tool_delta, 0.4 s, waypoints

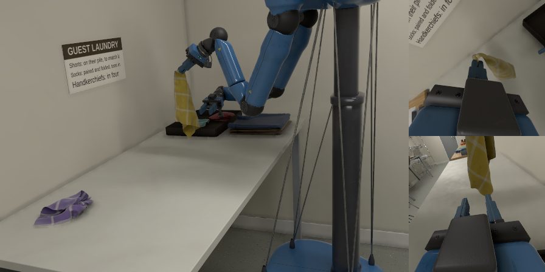R -27 443 2063, -40 21 -89, -91 0 41, 40. L -113 212 1891, -75 59 31, 66 61 43, 2. Base. Camera 601, -2 27 96, 100 8 0

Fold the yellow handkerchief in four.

R500500500 L500500500500500500498 B500500500
